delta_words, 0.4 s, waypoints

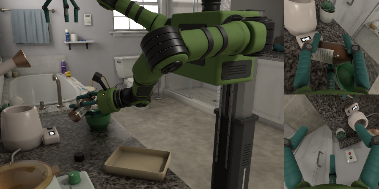R -277 -8 952, 0 100 0, 44 0 -90, 102. L -222 272 857, -94 23 24, 2 -67 74, 55. Camera 377, 0 26 97, 100 1 0

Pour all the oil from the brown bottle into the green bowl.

R down 1 open 1 L left 1 away 1 tipnear 7 cw 2 tipleft 3 close 5
